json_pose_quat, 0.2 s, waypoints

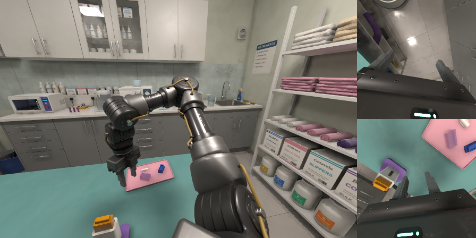R 427 -325 175, 0 1 -100, 3 -100 -1, 43. L 445 442 264, 0 0 -100, 0 100 0, 110. Base. Head -64 20. Camera 91 -84 558, 41 -85 -34, -90 -44 0
{"right": {"position": [0.427, -0.325, 0.175], "rotation": [0.003, -1.000, -0.013, -0.002], "gripper": 0.043}, "left": {"position": [0.445, 0.442, 0.264], "rotation": [0.001, 0.001, 1.000, 0.000], "gripper": 0.110}, "base": [0.000, 0.000, 0.000], "head": [-1.120, 0.350]}

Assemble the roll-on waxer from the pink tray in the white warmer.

{"right": {"position": [0.429, -0.354, 0.168], "rotation": [0.000, -0.998, 0.058, -0.002]}, "left": {"position": [0.445, 0.442, 0.263]}, "head": [-1.118, 0.350]}
